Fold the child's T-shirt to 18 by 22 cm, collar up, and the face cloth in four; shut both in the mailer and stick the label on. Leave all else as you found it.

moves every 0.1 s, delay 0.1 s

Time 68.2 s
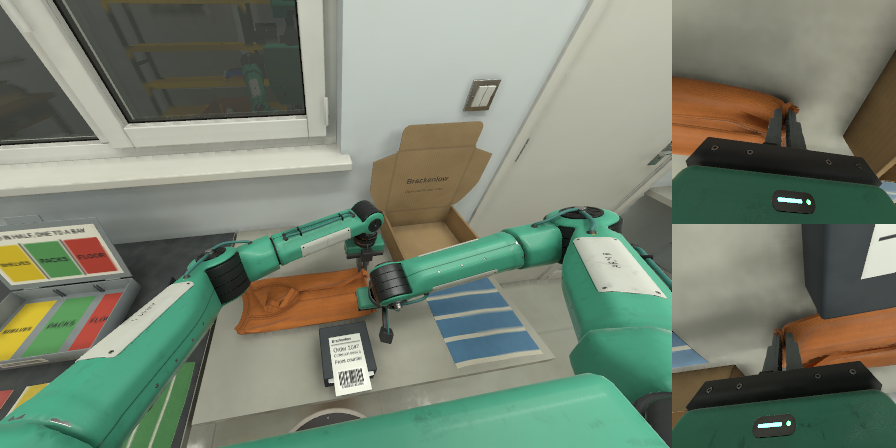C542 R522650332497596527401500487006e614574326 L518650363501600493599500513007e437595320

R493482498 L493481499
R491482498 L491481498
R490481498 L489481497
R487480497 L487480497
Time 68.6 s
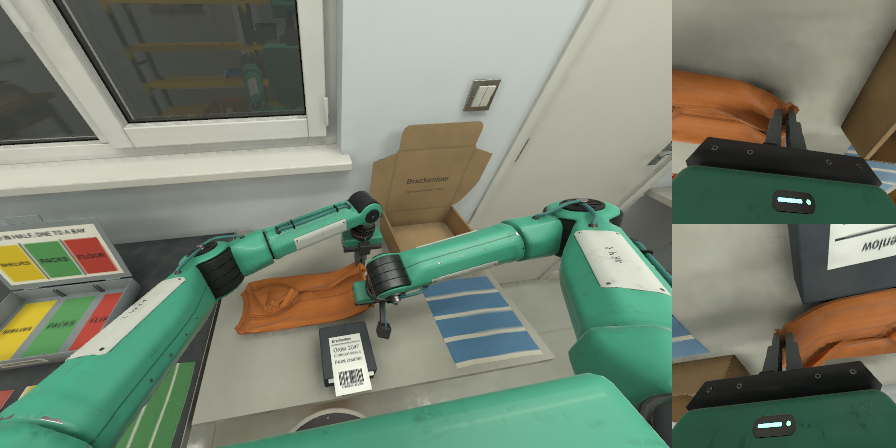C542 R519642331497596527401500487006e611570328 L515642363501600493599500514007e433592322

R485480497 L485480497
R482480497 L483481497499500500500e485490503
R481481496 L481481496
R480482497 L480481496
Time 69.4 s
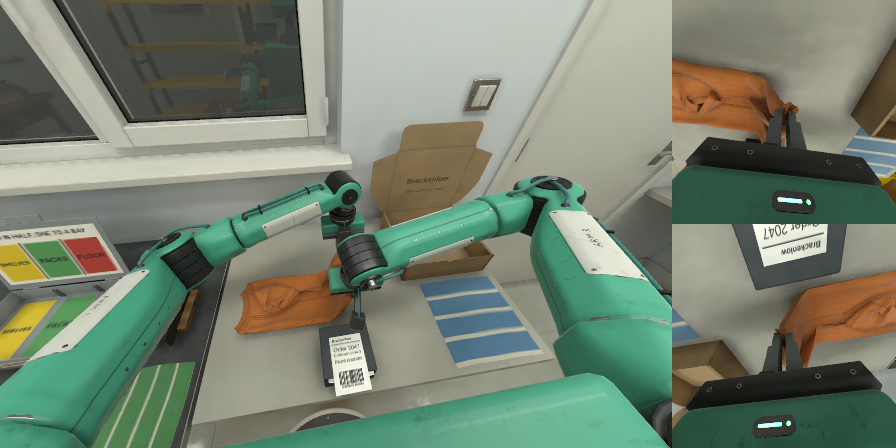C542 R504626329497596527401501487006e595563338 L500626361502600493599499514007e418586322

R472484495500500498500e465492511 L472484495500500498500e470488496
R471486495500500497500 L471485495500500498500e467482496
R470486495501499497500 L470486495500500498500e468488493
R469488495501500498500 L470488495500500497500e470496490
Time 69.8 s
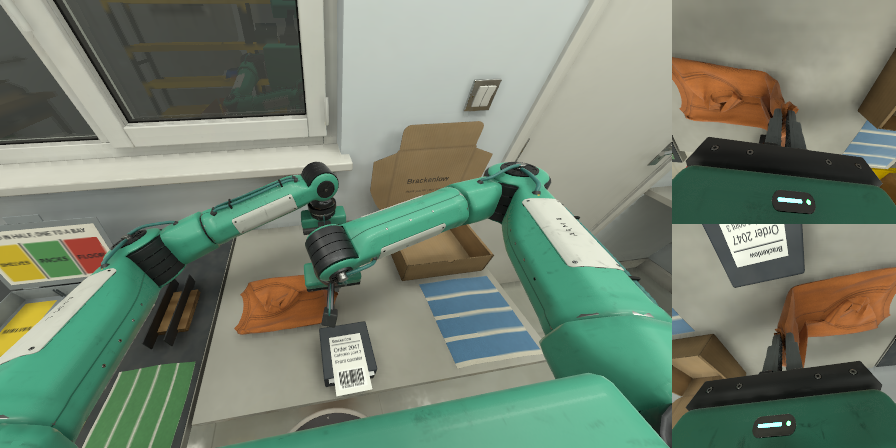C542 R493620328501596527401505487006e580559343 L489620359505600493599496513007e405581321

R470491495501500498500 L470491494500500497500
R471495495501500498500 L471495495500500498500
R472498495500500498500 L472498495500500498500
R473502495500500498500 L472502495500500498500
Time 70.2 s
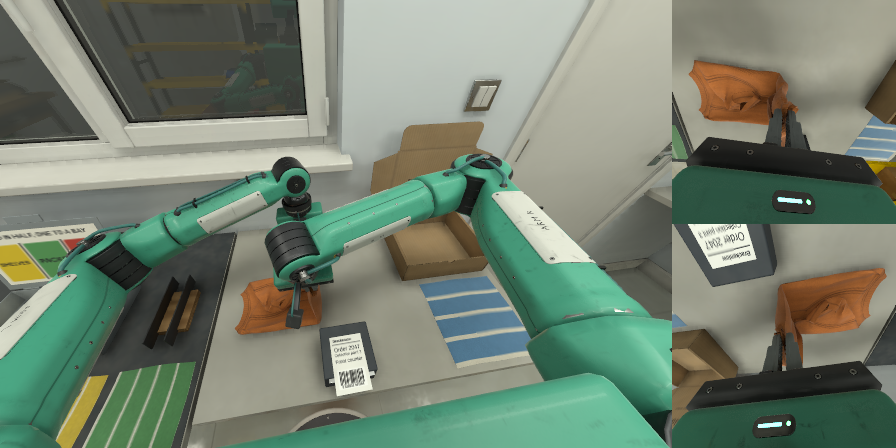C542 R480616326504596528401508487006e564557345 L476616358509599494599492514007e393581316

R473505495501500498500 L472505495500500498500
R472507495501500498500 L473507495500500498500
R473509495500499498500 L473509495500500498500
R474511495500499498500 L474511495501500498500
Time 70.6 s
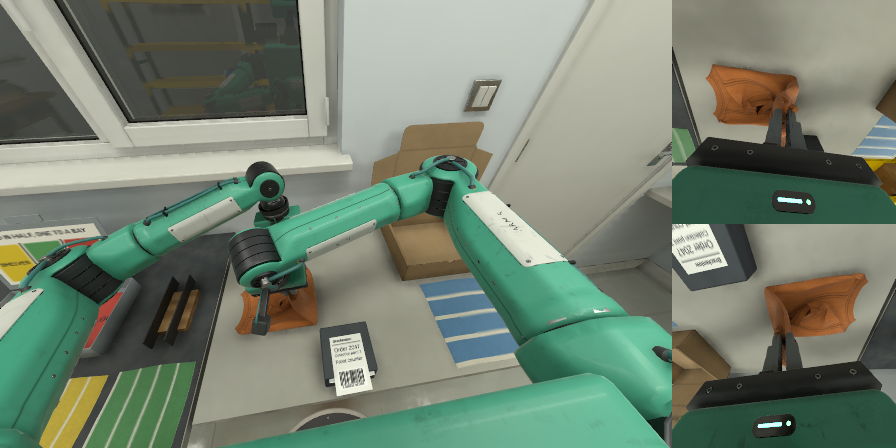C542 R468618324508595529402512487006e549558345 L464618356513599494598488514007e382583309

R475512496501500498500 L475512496501500498500
R477513496501500498500 L477512496500500498500
R479513496 L478513496500500498500
R481513497501500499500 L481513496500500498500
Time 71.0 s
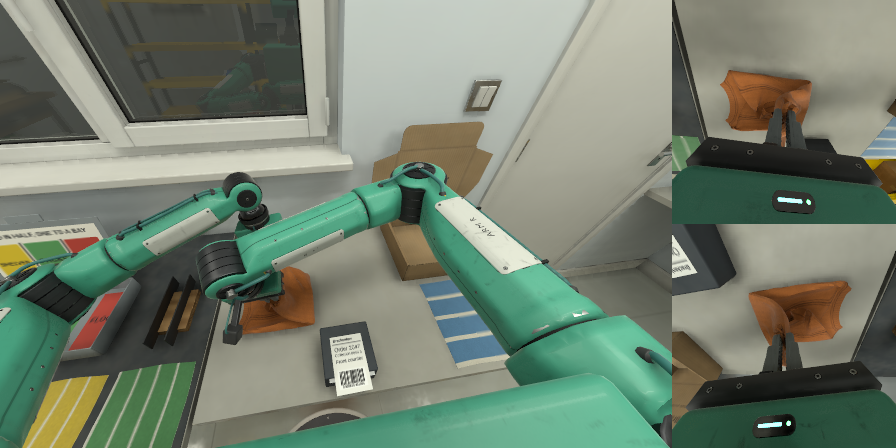C542 R457624323511595529402516487006e536561343 L452623355516599495598485513007e372586301

R482513497501500498500 L483513496500500498500
R484514496500500498500 L484514497500500498500e487503486
R485515497500500498500 L484515497501500498500e488503486
R486516497501500498500 L486516497501500498500e492511485
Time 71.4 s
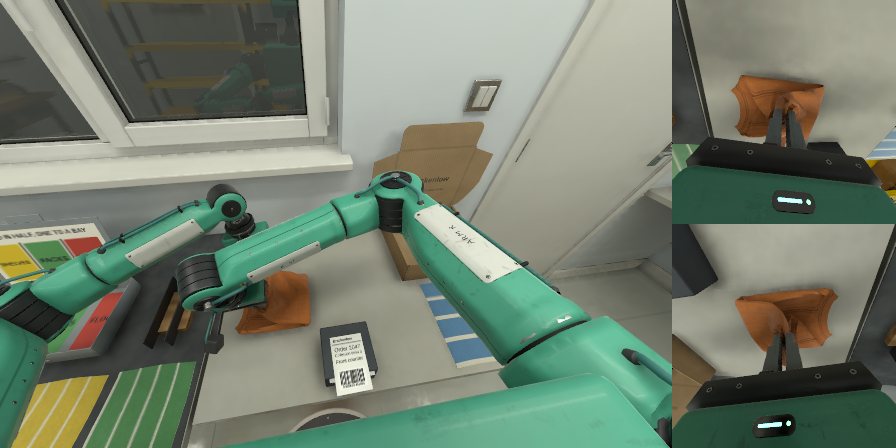C542 R448630322514595529403519487006e527564340 L444630353519598495597482513007e366588294

R487517497501500498500 L487517497500500498500e494514485
R489517498 L489518497500500498500
R490516498500500499500 L490516498501500498500
R492516498500500498500 L492515499501500498500
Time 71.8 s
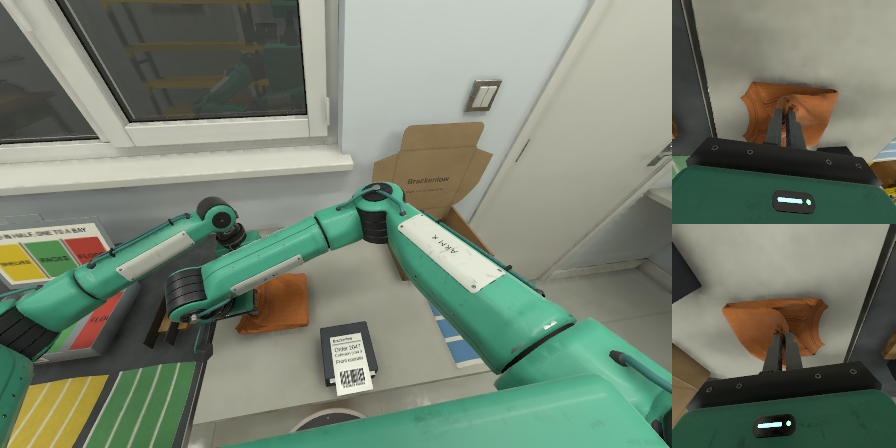C542 R442638321517594530403522487006e519568337 L438638352522597495597478513007e363592288

R493515498 L493514498
R495512498501500499500 L495513498500500499500
R497511498 L496512498500500499500
R497510499 L497510499500500499500
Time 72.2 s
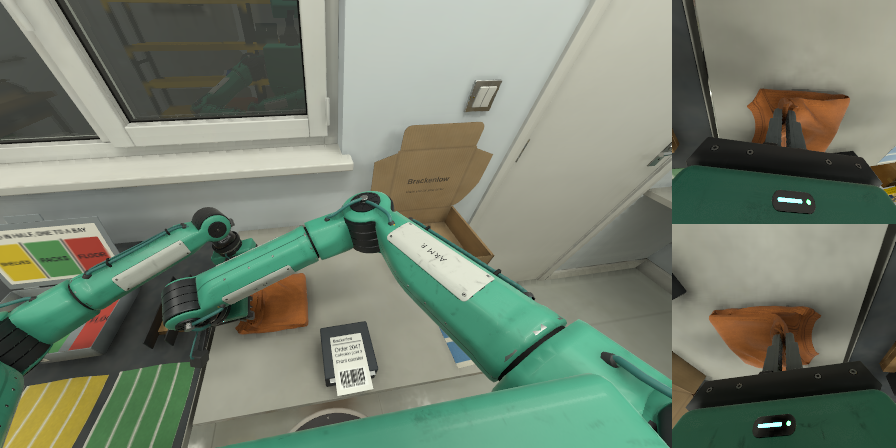C542 R439644321520593530404524487006e514571334 L435644352525597496596476513007e361594284

R497509499500499500500 L498509499
R498508499500499499500 L498508499
R499508499 L499507499501500499500
L500504499
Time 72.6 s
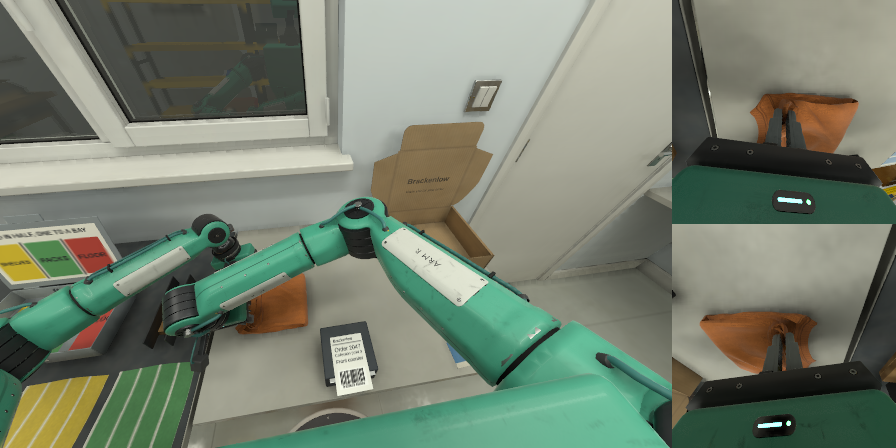C542 R437649320521593531404526487006e512574333 L433649352526597496596475513007e360596283

hold
hold
hold
hold
hold
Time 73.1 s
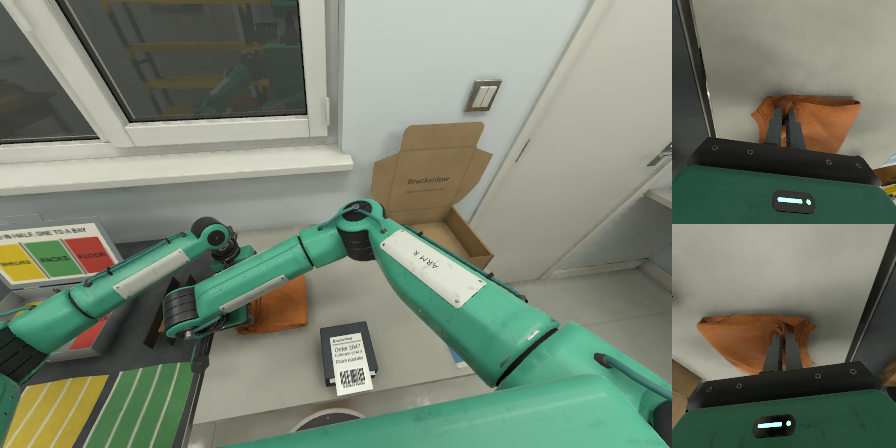C542 R437650320521593531404526487006e512574332 L433650352527596496596474513007e360597282

R502499499 L502499500
R503499499 L503499500
hold
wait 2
R500499499500500500516 L500497499500500500515
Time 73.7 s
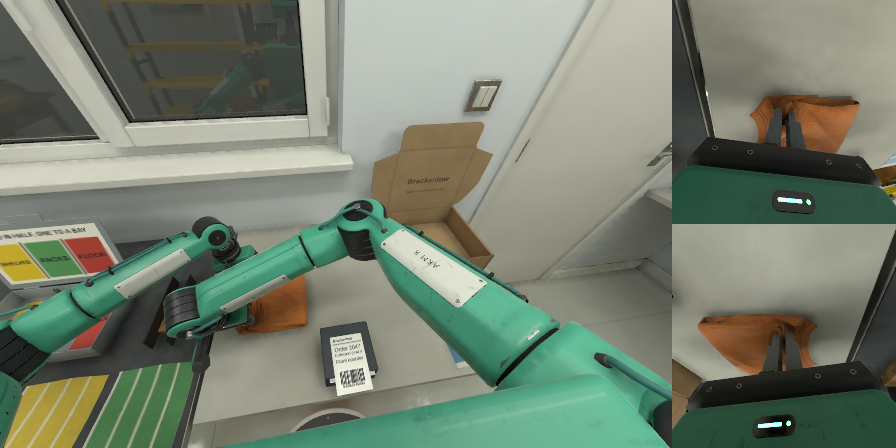C542 R438650320521593531404526487006e512574332 L433650352527596496596474513007e361597282

R499497499500500500521 L499496499500500500520
R498490499 L498490499
R498483499500500500505 L498484499500500500506
R499477499 L499477499
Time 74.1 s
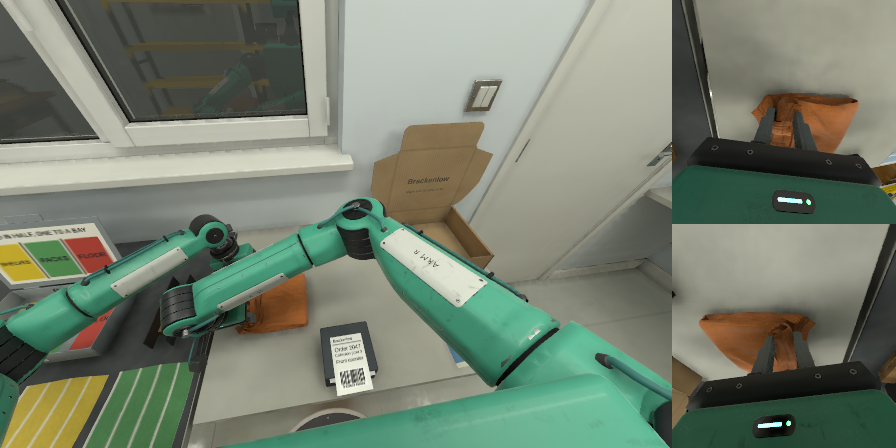C542 R437647320521593530404526487032e511573332 L432647352527596496596474513033e360596282

R500475499e500490502 L500475498
R501483499e500495501 L501482499
hold
R501498500
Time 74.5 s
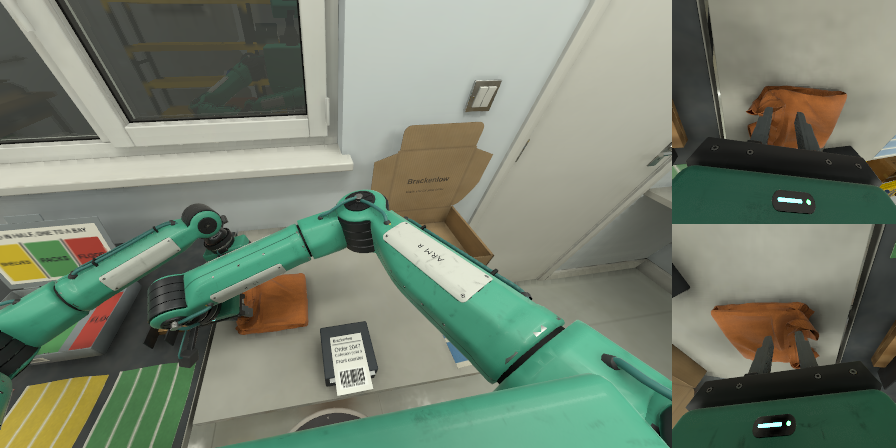C542 R436640320521593530404526487032e512569333 L432639352527596496596474513033e359593283

hold
hold
L501499499
R501499499500500500527 L501499499500500501527
R506497500500501501500 L505497500500500502500
